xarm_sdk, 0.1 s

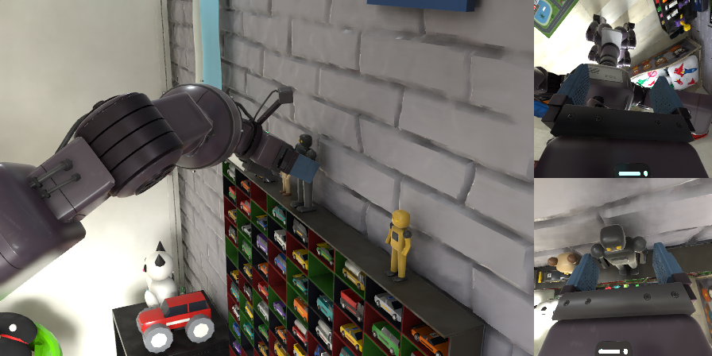R 748 -524 400, 61 -61 -50, -71 -71 0, 84. L 383 -63 569, 0 0 -100, 0 -100 0, 94. Camera -248 -879 732, 87 36 -32, 38 -92 -1
right.set_servo_cartesian([748.2, -524.1, 400.2, -179.7, -60.0, -45.4])
right.set_gripper_position(762)
left.set_servo_cartesian([382.8, -63.2, 568.6, 179.8, 0.0, 0.0])
left.set_gripper_position(850)

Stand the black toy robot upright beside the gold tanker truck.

right.set_servo_cartesian([755.4, -530.6, 394.7, -179.7, -60.1, -45.4])
left.set_servo_cartesian([383.2, -63.1, 568.4, 179.8, 0.0, 0.0])
